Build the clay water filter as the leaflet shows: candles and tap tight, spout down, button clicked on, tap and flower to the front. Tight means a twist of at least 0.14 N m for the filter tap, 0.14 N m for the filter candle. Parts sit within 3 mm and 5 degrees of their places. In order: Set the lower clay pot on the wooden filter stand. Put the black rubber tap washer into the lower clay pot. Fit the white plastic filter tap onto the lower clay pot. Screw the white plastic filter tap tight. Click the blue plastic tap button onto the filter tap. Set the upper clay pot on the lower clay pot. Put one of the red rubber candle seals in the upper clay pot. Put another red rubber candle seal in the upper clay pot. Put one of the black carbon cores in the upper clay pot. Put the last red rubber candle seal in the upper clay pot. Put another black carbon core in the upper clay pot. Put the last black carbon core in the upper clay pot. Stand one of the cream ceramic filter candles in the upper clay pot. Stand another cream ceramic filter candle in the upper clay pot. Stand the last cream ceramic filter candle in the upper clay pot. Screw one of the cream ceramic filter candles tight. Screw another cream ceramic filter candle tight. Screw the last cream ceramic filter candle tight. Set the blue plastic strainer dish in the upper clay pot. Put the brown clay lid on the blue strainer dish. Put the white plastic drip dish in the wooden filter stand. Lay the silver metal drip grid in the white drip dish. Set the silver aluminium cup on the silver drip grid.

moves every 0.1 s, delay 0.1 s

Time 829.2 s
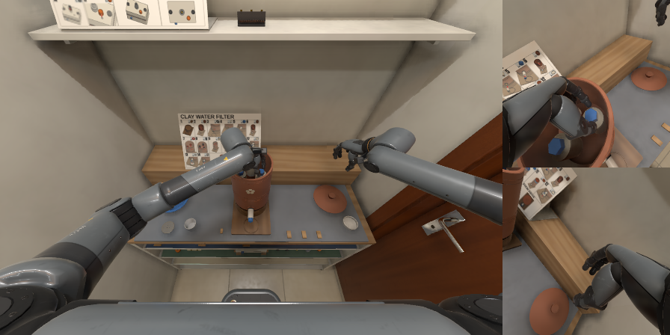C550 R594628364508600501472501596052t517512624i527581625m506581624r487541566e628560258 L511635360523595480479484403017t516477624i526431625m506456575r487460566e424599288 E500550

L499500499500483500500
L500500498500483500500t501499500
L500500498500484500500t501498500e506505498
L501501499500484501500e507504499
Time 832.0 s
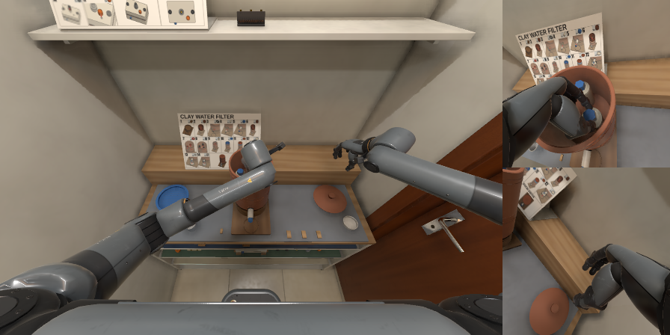C550 R594628364508600501472501596052t517512624i527581625m506581624r487541566e627560258 L510635360531595501552484416011t516475623i525440625m506456570r487460562e436607284 E500550

L499500501500509500500t501493499m500500497
L499500501500513500500m500500497r500499498e488494503
L500500502500515500500t500492498m500500497
L500500502500517500500t500490498i499508498r500499499
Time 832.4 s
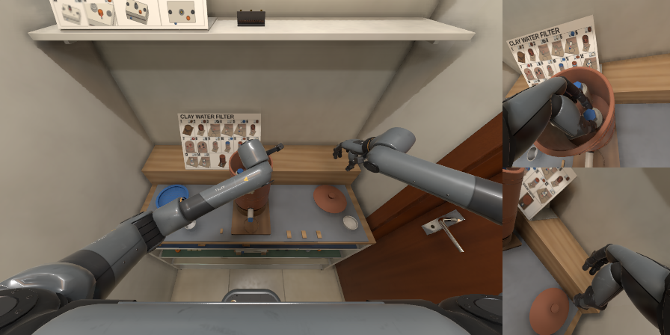C550 R594628364508600501472501596052t517512624i527581625m506581624r487541566e627560258 L510635360530595496539484409011t517476624i525440624m506456566r487459559e432605285 E500550

L499500502500517499500t500488497i499509497m500499498r500499498
L499500502500517499500t501487497i499511496
L499500502500517500500t501486497i499512496r500499499
L499500502500517500500t502484496i499513495r500499499
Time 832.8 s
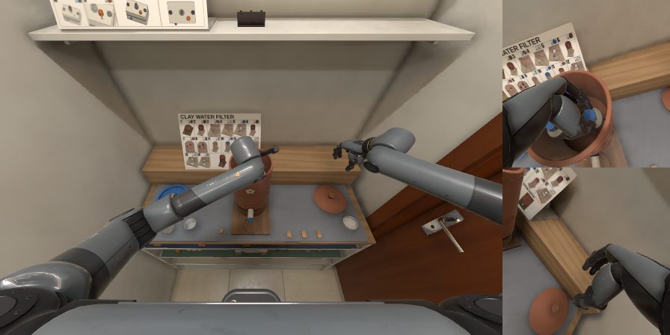C550 R594628364508600501472501596052t517512624i527581625m506581624r487541566e627560258 L511635360528595488514484402011t516475623i525440624m506455564r487458557e427603286 E500550

L499500502500517500500
L499500502500517500500
L499500502500517500500
L499499502500517500500e493490507
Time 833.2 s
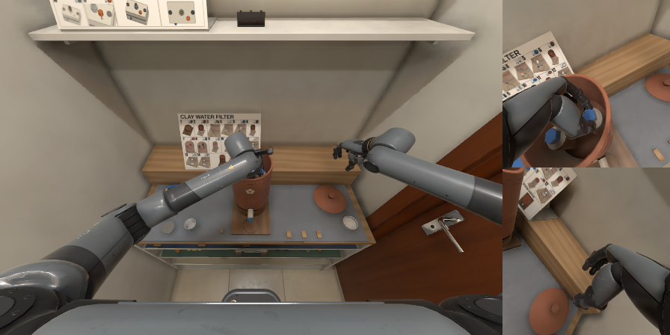C550 R594628364508600501472501596052t517512624i527581625m506581624r487541566e627560258 L511635360524595482488484402011t516475623i525441624m506455564r486457556e424600288 E500550

L499499502500517500500e494489508
L499499502500517500500e496490507
L499499502500516500500e498491507
L499499502500513500500
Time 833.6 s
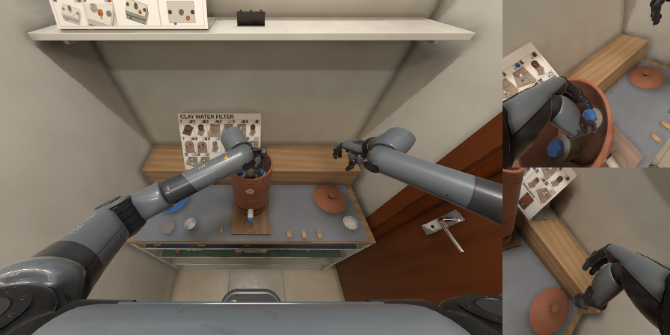C550 R594628364508600501472501596052t517512624i527581625m506581624r487541566e627560258 L511635360519595476463484408011t516475623i525440624m506455564r486457556e423595291 E500550

L499499502500510499500
hold
hold
hold
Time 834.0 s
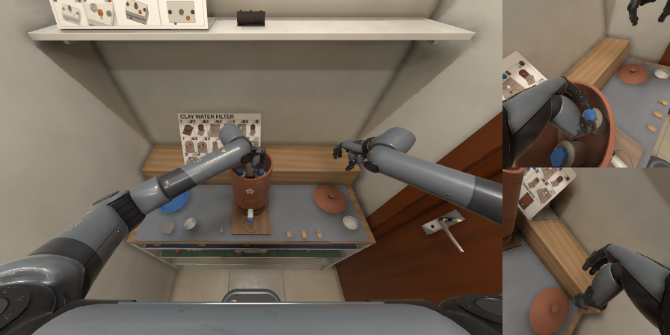C550 R594627364508600501472501596052t517512624i527581625m506581624r487541566e627560258 L511635360517595474453485413011t516476624i525440625m506455564r486457556e423594292 E500550

Lt501492499i500507498
Lt500499500i500501500
Lt500501500i500499500
Lt500501500i500498500
Lt500502500i500498500
Lt500502500i500498500
Lt500504500i500497500
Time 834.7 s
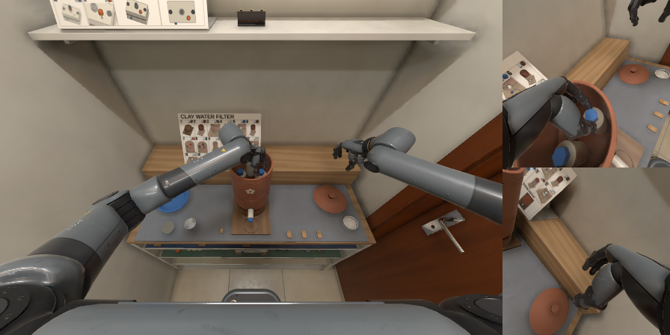C550 R594627364508600501472501596052t517512624i527581625m506581624r487541566e628560257 L511635360516595474453485413015t516478624i525438625m506455564r486457556e423594292 E500550

Lt500501500i500494500m500501504r500501503
Lt500499500m500501507r500501505
Lt500497500m500502507r500501505
L500500499500498500500m500500506r500501505
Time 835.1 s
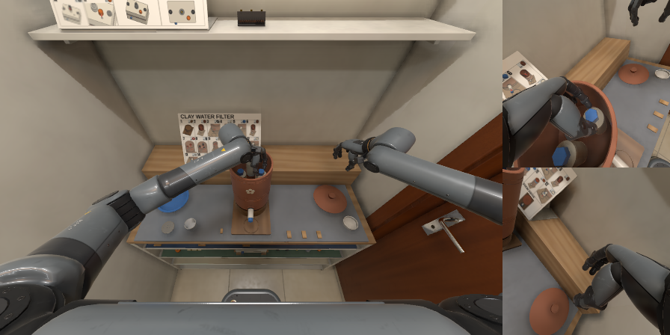C550 R594628364508600501472501596052t517512624i527581625m506581624r487541566e627560258 L511635360516595474453485413018t516479624i525432625m506456569r487458560e423594292 E500550

L499501499500494500500i500499500m500500504r500501505
L499502499500489501500r500501504
L499501499500485500500
L499501498500483500500
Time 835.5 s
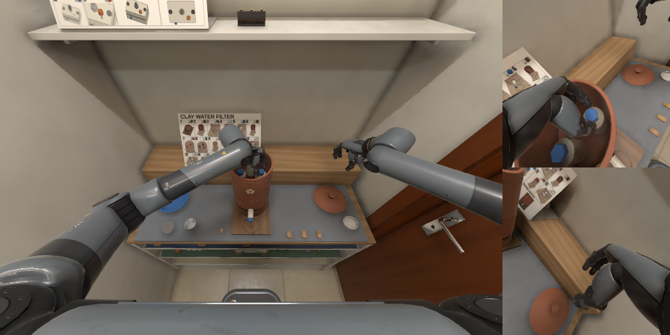C550 R594628364508600501472501596052t517512624i527581625m506581624r487541566e628560257 L511635360519595476464484408017t516477624i526431625m506456574r487459565e423596290 E500550

L499501498500482500500t501499500
L499501498500483500500
L499500499500483500500
L499500499500482500500
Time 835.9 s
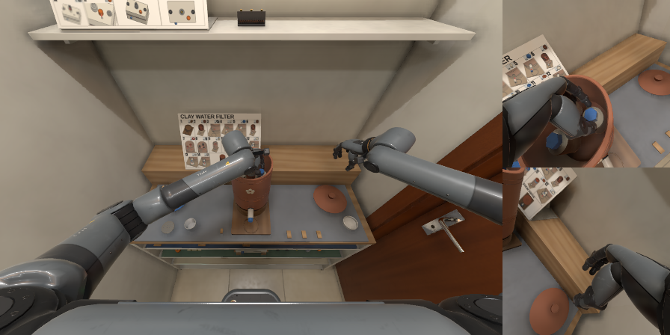C550 R594627364508600501472501596052t517512624i527581625m506581624r487541566e628560258 L510636360525595482490484402017t516477624i526431625m506456574r487459566e425600287 E500550

L500500499500482500500
L501500498500483500500
L502500498500483500500e509504499
L501500499500483501500
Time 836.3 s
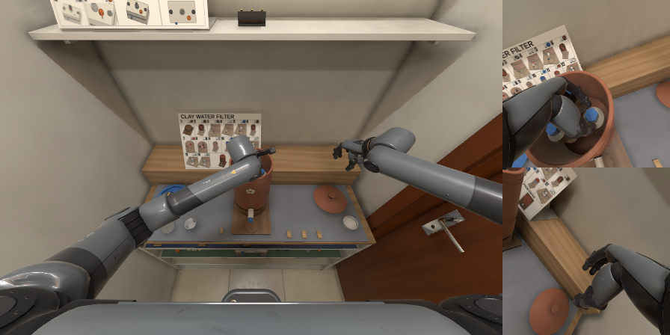C550 R594627364508600501472501596052t517512624i527581625m506581624r487541566e628560258 L510636360529595489517484403018t516478624i526431625m506456574r487459566e428603285 E500550

L500500499500483501500t502498499
L499501499500482500500
L499501498500482500500t501498499
L500500498500485500500
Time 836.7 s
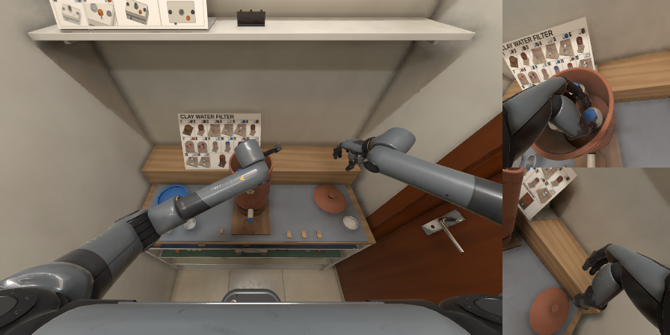C550 R594628364508600501472501596052t517512624i527581625m506581624r487541566e627560258 L510636360531595498542484411017t517478623i526431625m506456574r487459566e433606284 E500550

L501500499500488500500
L500501500499492501500t500498500
hold
L500500500500500500500t500498501
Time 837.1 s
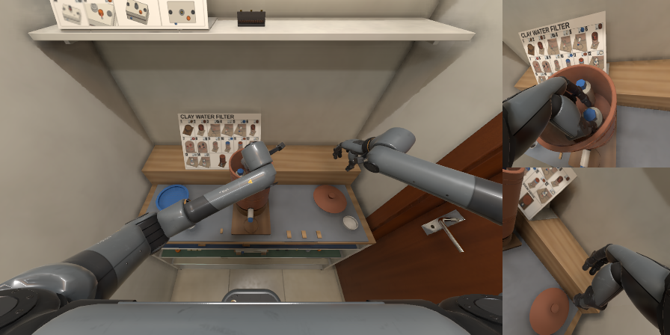C550 R594628364508600501472501596052t517512624i527581625m506581624r487541566e627560258 L510636360530595502556484419017t517477623i526431625m506456574r487459566e437607284 E500550

hold
hold
hold
hold
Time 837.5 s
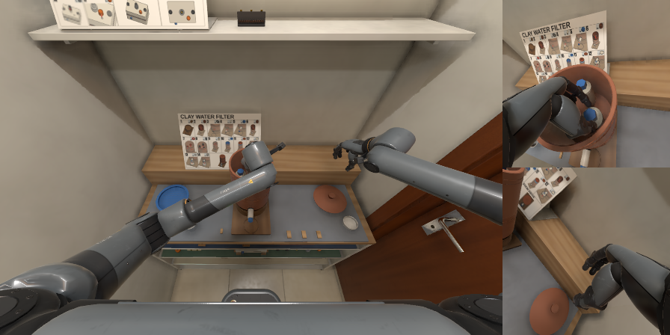C550 R594628364508600501472501596052t517512624i527581625m506581624r487541566e627560258 L510636360531595502556484419016t517477624i526431625m506456574r487459566e436607284 E500550

L500501501
Lt500498499
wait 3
L499500500
L499501499t500499500i500503500m500500501r500500501
L499501499i500505500
Lt499500500i500505500
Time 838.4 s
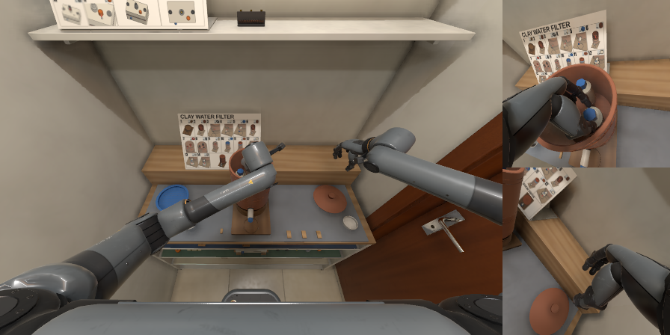C550 R594628364508600501472501596052t517512624i527581625m506581624r487541566e627560258 L510636359531595502556484418015t517477624i525433625m506456575r487459566e436607283 E500550

Lt499500500i500505500
Lt500496500i500504499
L500500499t501492499i500507498m500500498r500500498
Lm500500497r500500497
Lt501491498i499508498
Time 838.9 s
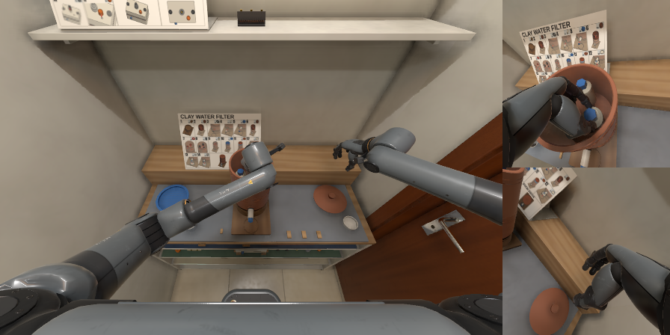C550 R594628364508600501472501596052t517512624i527581625m506581624r487541566e627560258 L510636359531595502556484418013t516475624i525436625m506456573r487459565e436607283 E500550

L500501500500501500500t501490498i499509497m500500497r500500497
L500501500500504500500t501489498i499510497m500500497r500500497
L500501500499509500500t501488498i499511497m500500497
L500501501499514500500t501487497i499512496m500500497r500500497e487495503
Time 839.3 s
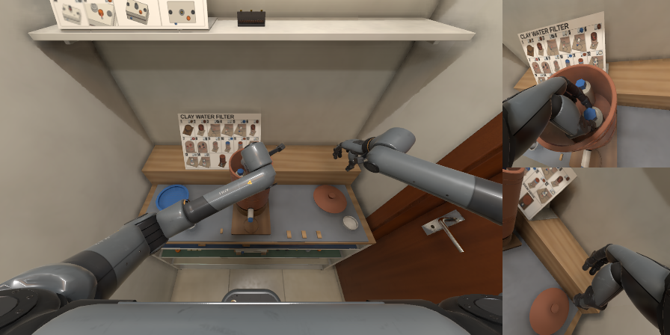C550 R594628364508600501472501596052t517512624i527581625m506581624r487541566e627560258 L510636359530595500550484415011t516474624i525436625m506456570r487459561e435607284 E500550

L500501502500517500500t502486497i499514496m500500497r500499498
L499501501500518500500
L499501501499518500500t503484496i499515495m500500497r500499498
L500502502499517500500t502483495i498517494r500499498
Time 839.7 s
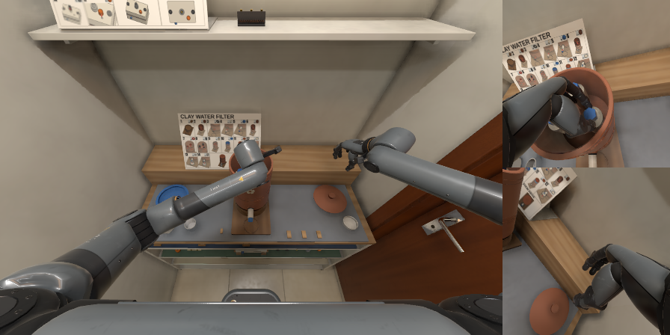C550 R594627364508600501472501596052t517512624i527581625m506581624r487541566e628560258 L510636359529595493526485405010t516474624i525437625m506456566r487458559e429604285 E500550

L500502502499517500500
L500502501499518500500m500499498r500499498
L499502501499518500500
L499502502499518500500
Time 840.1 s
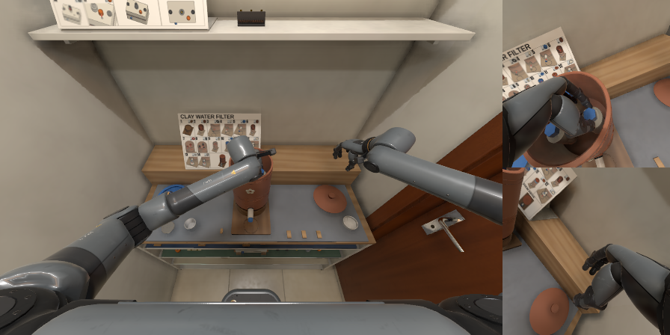C550 R594627364508600501472501596052t517512624i527581625m506581624r487541566e627560258 L511636360526595486500485401010t515473623i525438625m506455564r486457557e425601286 E500550

L499502502499518500500e492489507
L500502501499518500500
L500502501499518500500
L500502502499517500500
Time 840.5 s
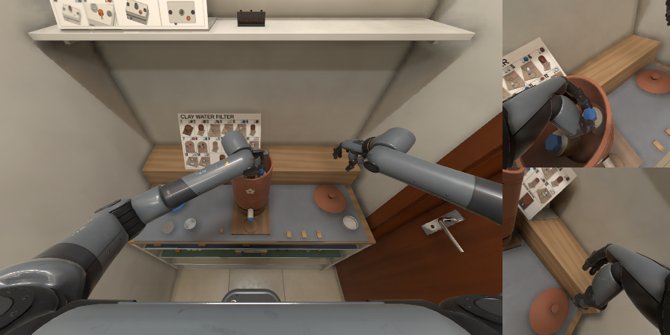C550 R594628364508600501472501596052t517512624i527581625m506581624r487541566e628560258 L511636360522595479473485405010t515473623i525438625m506455563r486457556e422597289 E500550

L500502501499517501500
L499501501499514501500
L499502501499510501500
L499502501499505500500
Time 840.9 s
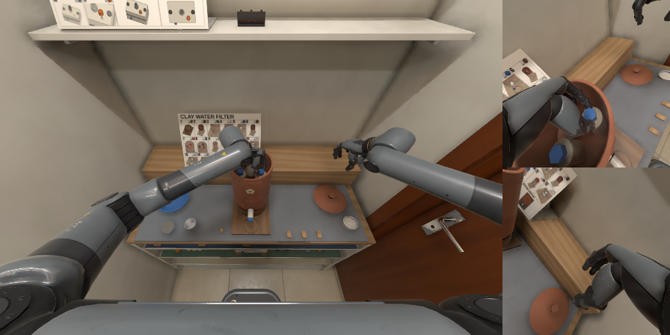C550 R594628364508600501472501596052t517512624i527581625m506581624r487541566e627560258 L511636360517595475454485412010t515473623i525438625m506455563r486457556e422594291 E500550

hold
Lt505483496
hold
Lt503487497i499512496
Lt501495499i500504499
Lt500501500i500499500
Lt500501500i500498500
Lt500502500i500498500
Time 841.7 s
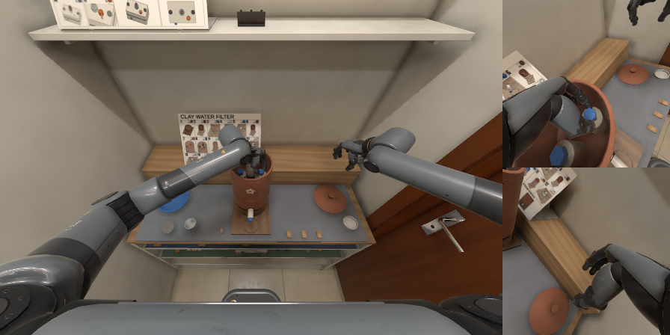C550 R594628364508600501472501596052t517512624i527581625m506581624r487541566e627560258 L511636360517595474453485413013t514475624i525437625m506455563r486457556e422594291 E500550

Lt500502500i500497500
Lt500504499i500495500
Li500495500
L499500500t500501500i500495501
Li500497500
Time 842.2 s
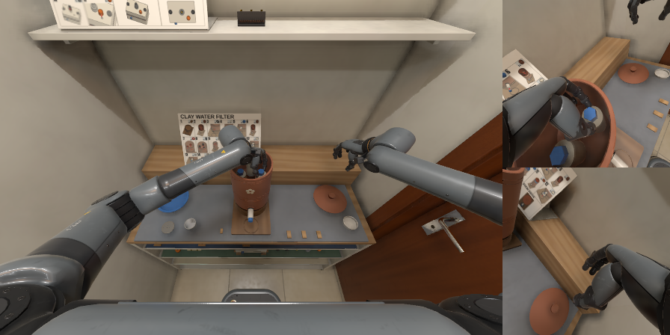C550 R594628364508600501472501596052t517512624i527581625m506581624r487541566e628560257 L511636360516595474453484413019t514479623i525431625m506455563r486457556e422594291 E500550

Lt501499500m500501504r500501503
L500500500500496500500t502499500m500501507r500502506
L499500500500491500500t502499500m500502507r500502507
L499500499500487500500m500500506r500501506
L499500498500484500500m500500505r500501504
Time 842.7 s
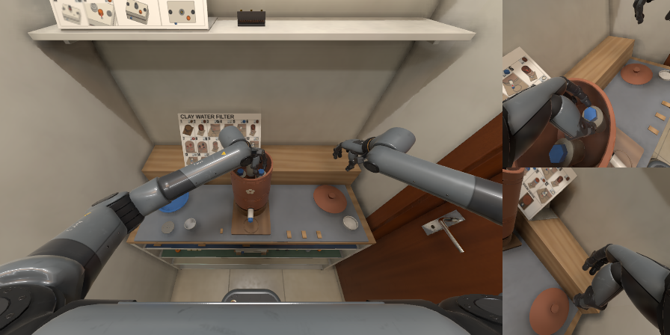C550 R594628364508600501472501596052t517512624i527581625m506581624r487541566e627560257 L511636360519595476461484409017t516477623i526430625m506457570r487459563e422596290 E500550

L499500498500483500500r500500503
L499500498500483500500r500500502
L499500498500483501500
L499500498500483501500
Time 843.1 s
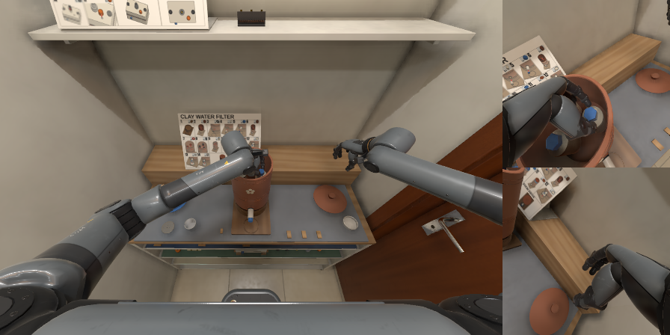C550 R594628364508600501472501596052t517512624i527581625m506581624r487541566e628560258 L510636360524595481486484402017t516477623i526430625m506457574r487460566e424600287 E500550

L499501499500483500500
L500500498500483500500e506505497
L499500498500483500500
L499500499500484500500
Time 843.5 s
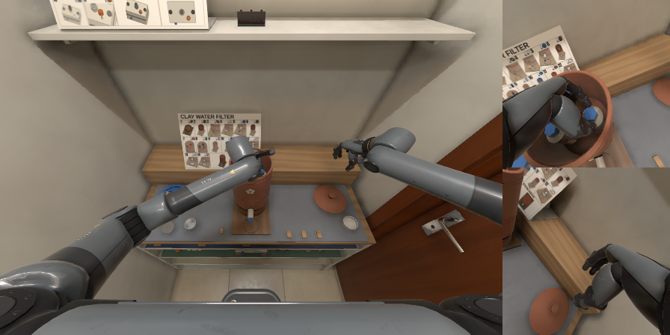C550 R594628364508600501472501596052t517512624i527581625m506581624r487541566e628560258 L510636360528595488512484402017t516477623i526430625m506457574r487460567e426603285 E500550

L500501498500483500500
L500500498500483501500
L500500498500483501500
L500501498500484500500
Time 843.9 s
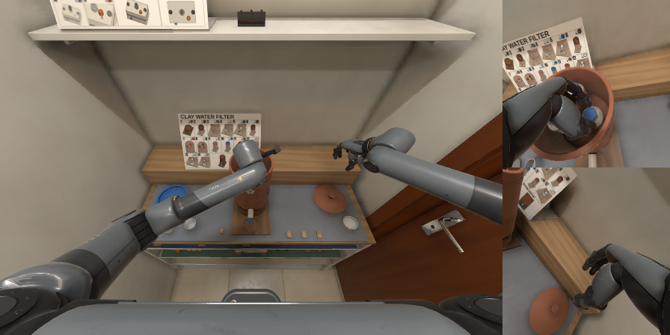C550 R594628364508600501472501596052t517512624i527581625m506581624r487541566e628560258 L510636359530595496537484409017t516477623i526430625m506457574r487460567e432606284 E500550

L500501499500487500500
L500500499500491500500
L500499499500495500500
hold
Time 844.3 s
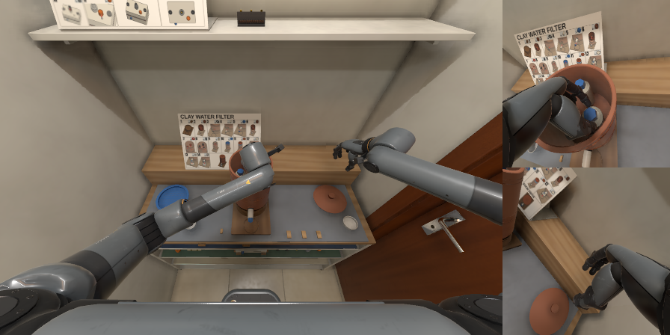C550 R594628364508600501472501596052t517512624i527581625m506581624r487541566e627560258 L510636359531595501553484417017t516477623i526430625m506457574r487460567e435607283 E500550

hold
Lt501498500i500501500
Lt501496500i500504500
Lt500496500
Lt500501500i500504500
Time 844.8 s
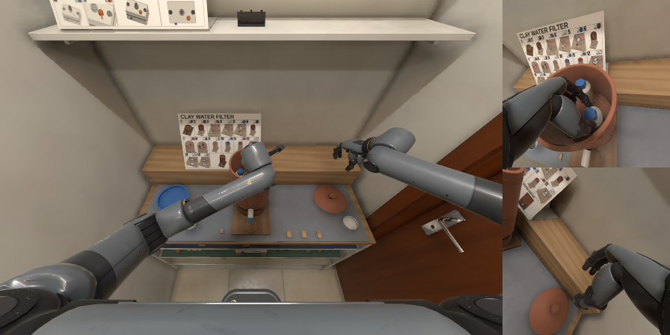C550 R594628364508600501472501596052t517512624i527581625m506581624r487541566e627560258 L510636359531595502553484417014t517475623i525433625m506457574r487460567e435607283 E500550

Li500504500
hold
Li500504500
Li500505500
hold
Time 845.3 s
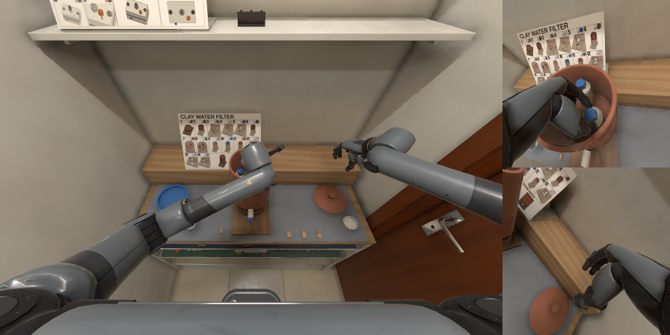C550 R594628364508600501472501596052t517512624i527581625m506581624r487541566e628560257 L510636359531595502553484417014t517477623i525436625m506457574r487460567e435607283 E500550

L500501500499504500500i499506500
L500501500499509500500i499507499e491496503
L501501500500513500500i499508499
L501502500500516500500i499509499
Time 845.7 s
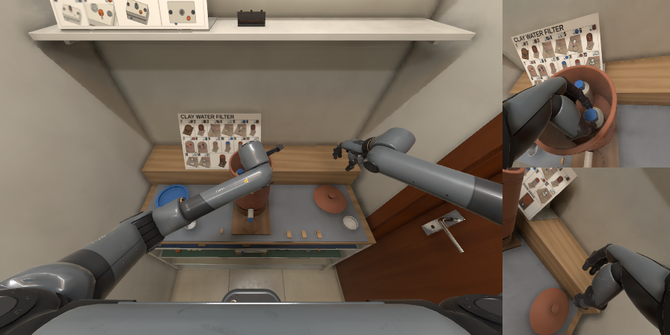C550 R594628364508600501472501596052t517512624i527581625m506581624r487541566e628560258 L510636360530595498543485411014t517478623i525438626m506457574r487460567e432605284 E500550

L502501500500518500500i499509499
L502502500499518500500i499511498
L502502500499518500500t500493499i499511496r500500499
L502502499499518500500t501486497i499516493m500500497r500500497
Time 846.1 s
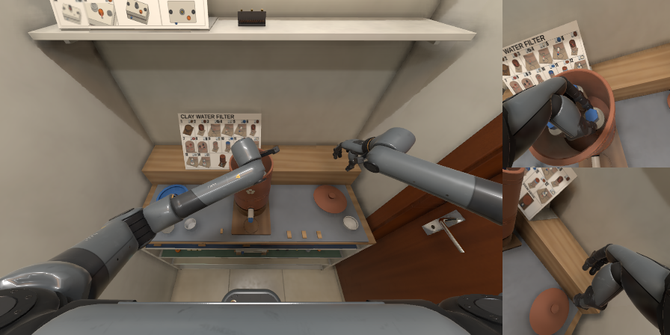C550 R594628364508600501472501596052t517512624i527581625m506581624r487541566e628560257 L510636360528595490519485403013t517478624i525441627m506457574r487460566e428603285 E500550

L502502499499518499500t501481496i498520491
L502502498499518499500t502483496m500500497r500500497
L502502498499517500500t503483496m500500497r500500497e492491505
L501502499499517500500i498521492m500500497e493490506
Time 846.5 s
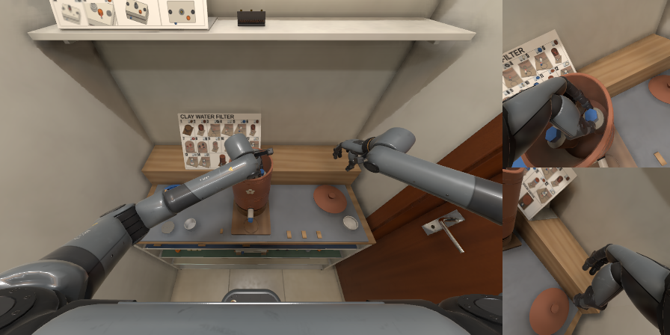C550 R594628364508600501472501596052t517512624i527581625m506581624r487541566e628560257 L510636360525595483493485401010t515476623i525441626m506457571r487459563e424600287 E500550

L501502499499518500500m500500497r500500497e494491506
L501502498499518500500
L501502498499518500500m500500497r500500497
L501502499499517500500
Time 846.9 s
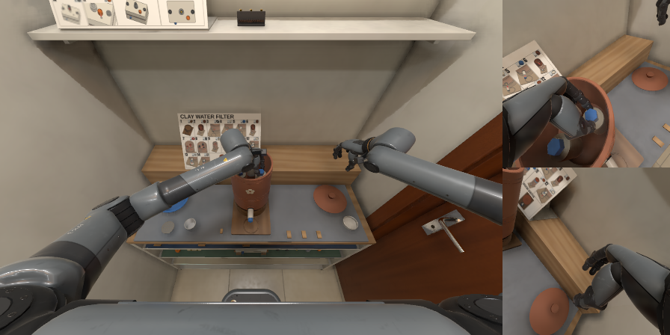C550 R594628364508600501472501596052t517512624i527581625m506581624r487541566e627560257 L511636360520595478467485407010t515475623i525441626m506457567r487459559e422596290 E500550

L501502498499514501500
L500502498499510501500t504484496i498521491m500499498r500499498
L500502498499505500500
hold
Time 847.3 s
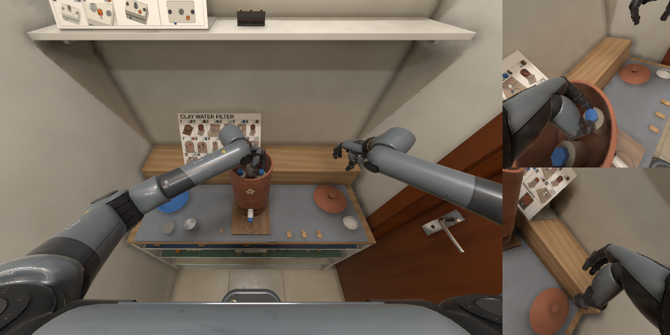C550 R594628364508600501472501596052t517512624i527581625m506581624r487541566e627560257 L511636360516595475453485413011t515476623i525441626m506456565r487459557e422594291 E500550

Lt505484496m500499499r500498499
hold
Lt504488498i499516494r500499500
Lt501496499i499505498r500501500
Lt500501500i500499500m500501501
Lt500501500i500499500r500501500
Lt500502500i500498500
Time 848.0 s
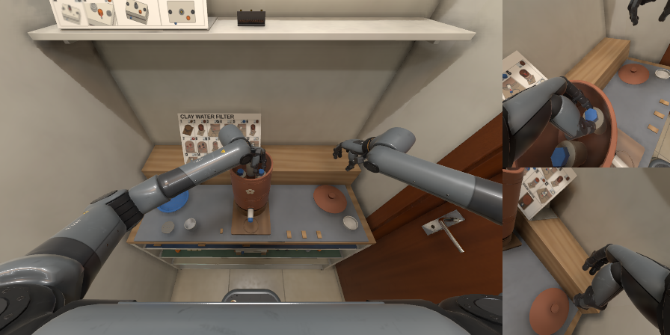C550 R594628364508600501472501596052t517512624i527581625m506581624r487541566e627560258 L511636360517595475453485413013t515477623i525438627m506456565r487458556e422594292 E500550

Lt500503500i500498500
Lt500506500i500494499m500500501r500501502
Lt501505500i501489498m500501505r500501505
Lt501502500i501489498m500500506r500502506
Lt501498500i500494498m500500506r500501506
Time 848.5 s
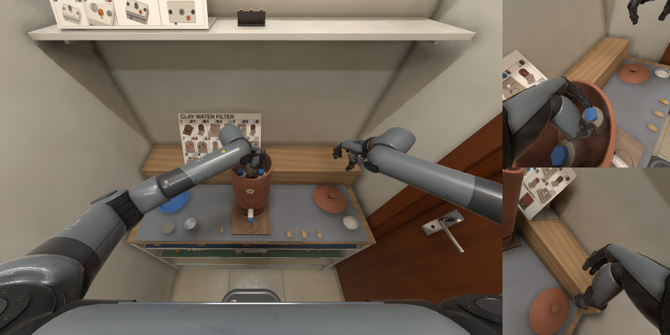C550 R594628364508600501472501596052t517512624i527581625m506581624r487541566e628560258 L511636360516595474453484413021t516482623i526431625m506457568r487459559e422594292 E500550

Lt501496500i500501500m500500505r500500505
L499500500500496500500t501495501m500500504r500500504
L499500499500491500500t501497500i500503501
L499500498500487500500
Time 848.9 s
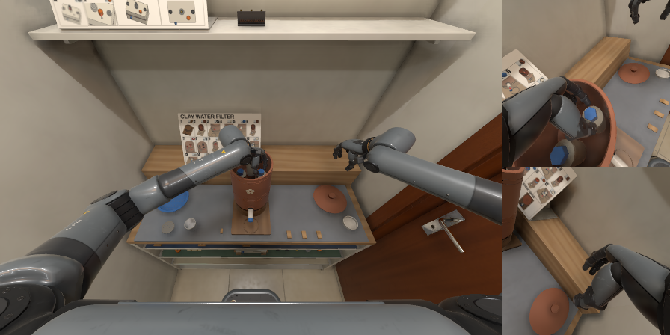C550 R594628364508600501472501596052t517512624i527581625m506581624r487541566e627560257 L511636360517595475457484411018t517478624i526429625m506456574r487460566e422595291 E500550

L499500499500484500500
L499500499500483500500
L499500498500483500500
L499501498500483500500
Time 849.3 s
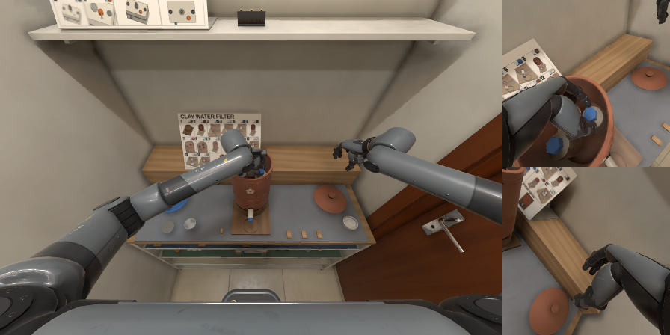C550 R594627364508600501472501596052t517512624i527581625m506581624r487541566e628560258 L511636360523595479479484403017t517477623i526431625m506456574r487460566e423598288 E500550

L500500498500483500500
L499500498500483501500
L499500499500483501500e506504498
L500501499500483500500
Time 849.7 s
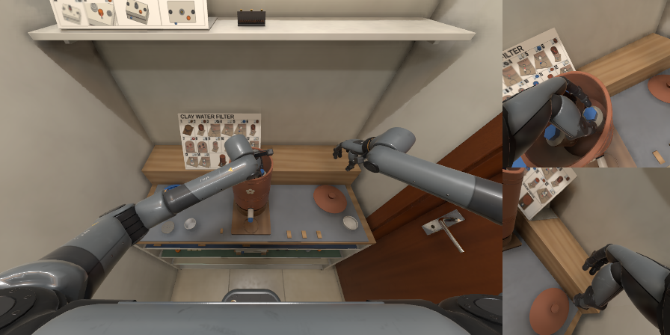C550 R594627364508600501472501596052t517512624i527581625m506581624r487541566e628560258 L510636359527595486505484401017t517477623i526431625m506456574r487460566e425602286 E500550

L500501499500483500500t500499501
L500500498500483500500
L499500498500483500500t500499500
L500500498500483501500
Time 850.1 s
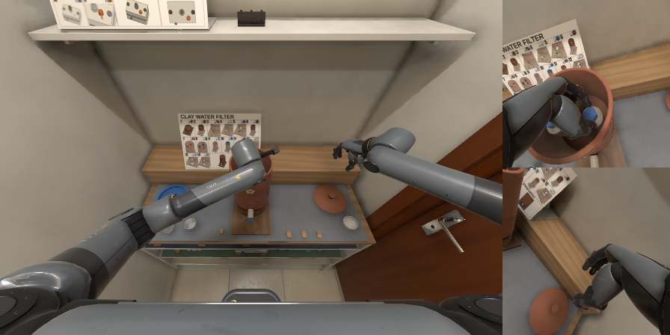C550 R594628364508600501472501596052t517512624i527581625m506581624r487541566e628560258 L510637359531595494531484406017t517477624i526431625m506456574r487460566e430605284 E500550

L500500498500484501500
L500500499500487500500
L500500499500491500500
L500500499500495500500
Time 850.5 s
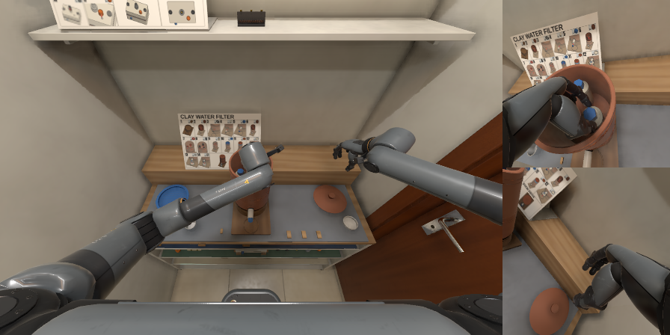C550 R594628364508600501472501596052t517512624i527581625m506581624r487541566e627560258 L510636359531595501551484416017t517477624i526431625m506456574r487460566e435606284 E500550

hold
L499500500
Lt500498500i500503500
Lt500495500i500505500
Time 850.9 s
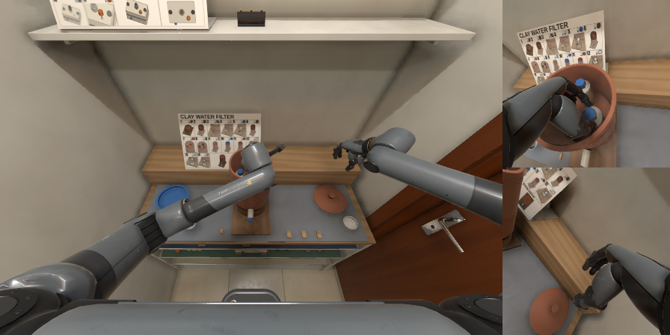C550 R594628364508600501472501596052t517512624i527581625m506581624r487541566e628560258 L510637359531595502553484417016t517476624i526431625m506456574r487460566e435607284 E500550

L500500500
Lt500501500
Lt501495499i500506498
Lt501488497i499511496m500500497r500500498
Lt502483496i499515495r500500497
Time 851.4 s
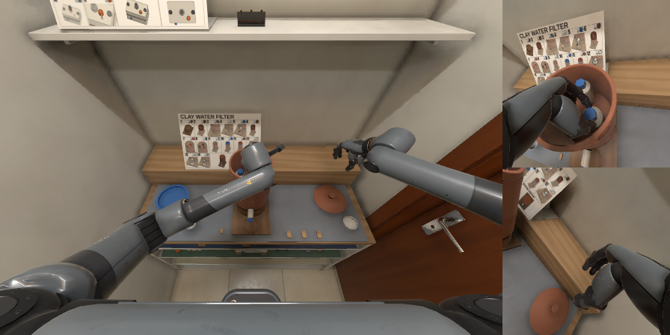C550 R594628364508600501472501596052t517512624i527581625m506581624r487541566e628560258 L510636359531595502553484417012t516475624i525436624m506456574r487460566e435607284 E500550

Lm500500497
Lt502484496i499513496m500500497r500500497
L499501501499504500500m500500497r500500497
L499502501499509500500m500500497e491496503
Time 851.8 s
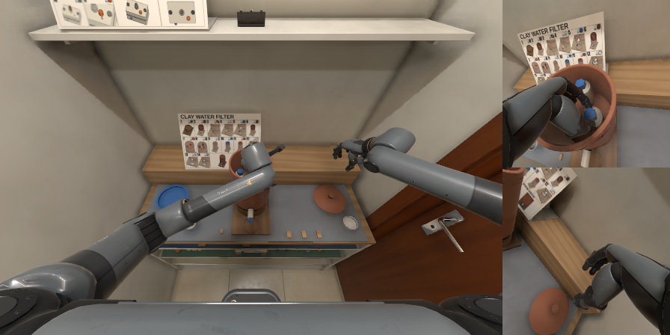C550 R594628364508600501472501596052t517512624i527581625m506581624r487541566e627560258 L510636359531595501551485416010t516474624i525437624m506456570r487460562e434606284 E500550

L499502501499513500500m500500497r500500497
L499501502499516500500
L499501502499517500500m500500497r500499497
L499501502499518500500
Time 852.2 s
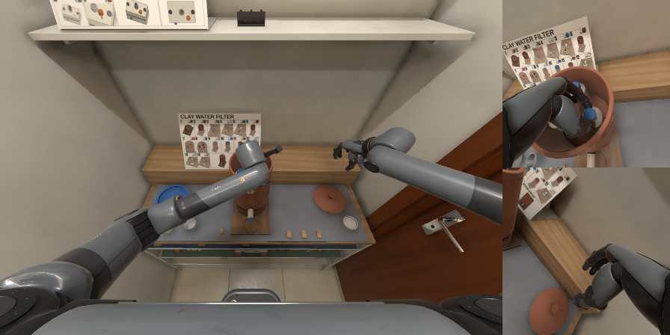C550 R594628364508600501472501596052t517512624i527581625m506581624r487541566e627560258 L510636360530595494531485406010t516474624i525437624m506456566r487460559e429604285 E500550

L500501502499518500500
L500501502499517499500m500499498r500499499
L500501502500517499500
L500501502500518500500
